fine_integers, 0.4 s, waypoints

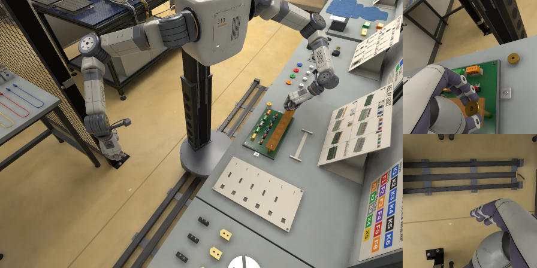R 62 -582 102, -66 24 -71, 67 -24 -71, 96, tips 15 -12 123, 21 106 124, 4 106 125, -13 107 122, -28 104 102. L 396 255 84, 0 0 -100, 63 77 0, 17, tips 15 -30 124, 24 -62 125, 6 -64 125, -9 -40 62, -21 -39 56. Base. Camera 786 -628 910, -51 37 -78, 60 80 -2
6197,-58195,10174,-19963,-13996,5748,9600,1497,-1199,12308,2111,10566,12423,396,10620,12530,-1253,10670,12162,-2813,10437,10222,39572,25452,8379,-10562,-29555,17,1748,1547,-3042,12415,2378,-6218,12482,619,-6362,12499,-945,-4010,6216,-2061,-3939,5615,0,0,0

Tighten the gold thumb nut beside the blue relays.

6181,-58174,10078,-20025,-14122,5635,9600,1493,-1193,12310,2112,10562,12425,393,10616,12531,-1256,10666,12164,-2815,10434,10224,39668,25405,8368,-14943,-27616,18,226,1812,-6081,11121,2134,-4810,11980,564,-4771,11797,-990,-4052,5784,-2063,-3975,5346,0,-7,0
